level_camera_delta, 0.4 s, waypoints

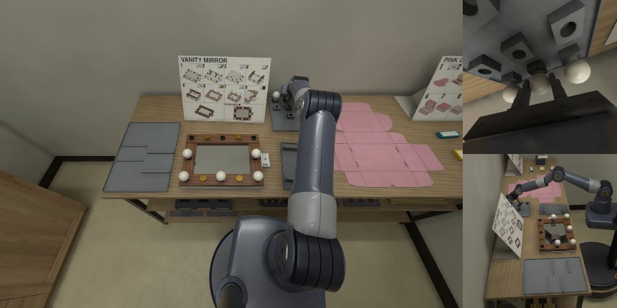R 315 668 800, 11 77 63, -98 0 18, 39. Base. Camera 1515, 0 85 53, 100 0 0

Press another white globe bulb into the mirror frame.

R499485500501499500462 B500500500
